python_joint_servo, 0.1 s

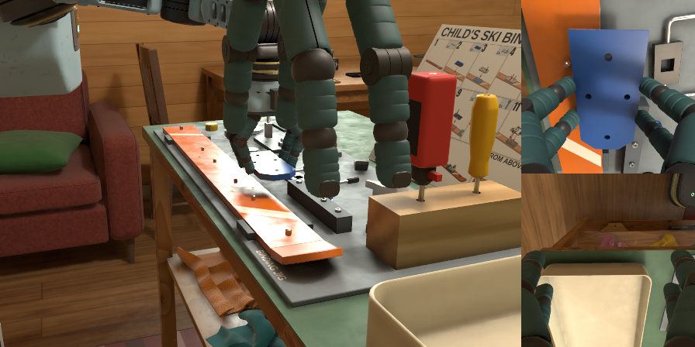R joints 111 19 77 90 71 94 -22, 216 -671 1067, 0 0 -100, 0 100 0, 112, tips 19 -66 131, 19 66 131, -19 66 131, -19 -66 131. L joints 81 -1 -93 83 -98 85 85, 400 -123 882, 0 0 -100, 100 0 0, 53, tips 19 34 130, 19 -35 131, -19 -35 131, -19 34 131. Torso joints 679. Base. Camera 89 -955 1140, 32 90 -30, 94 -34 0
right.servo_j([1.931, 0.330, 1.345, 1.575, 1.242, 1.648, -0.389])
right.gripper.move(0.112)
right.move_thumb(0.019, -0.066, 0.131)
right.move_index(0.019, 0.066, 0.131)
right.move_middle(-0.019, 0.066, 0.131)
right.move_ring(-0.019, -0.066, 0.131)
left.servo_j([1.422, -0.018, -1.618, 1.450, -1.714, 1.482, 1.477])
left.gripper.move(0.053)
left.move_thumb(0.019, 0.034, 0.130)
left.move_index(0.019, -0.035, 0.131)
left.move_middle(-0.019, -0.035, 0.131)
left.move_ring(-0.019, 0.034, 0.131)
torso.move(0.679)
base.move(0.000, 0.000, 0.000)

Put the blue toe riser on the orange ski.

left.servo_j([1.417, -0.026, -1.624, 1.475, -1.721, 1.481, 1.512])
left.gripper.move(0.039)
left.move_thumb(0.019, 0.014, 0.125)
left.move_index(0.019, -0.001, 0.120)
left.move_middle(-0.019, -0.001, 0.120)
left.move_ring(-0.019, 0.000, 0.120)
